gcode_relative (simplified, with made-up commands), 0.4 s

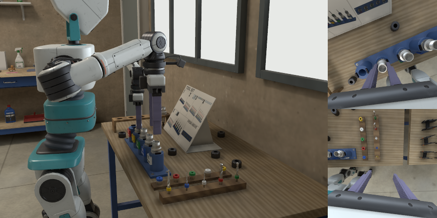R 349 -411 290, 0 0 -100, 0 -100 0, 80. L 336 159 126, 0 -1 -100, -10 -100 1, 31. Base. Camera 235 -1360 580, 14 96 -24, 99 -15 -1

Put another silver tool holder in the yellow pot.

T2 G91 G1 X-0.8 Y-0.4 Z-4.6 A0.5 B0.1 C-0.1 S54.3
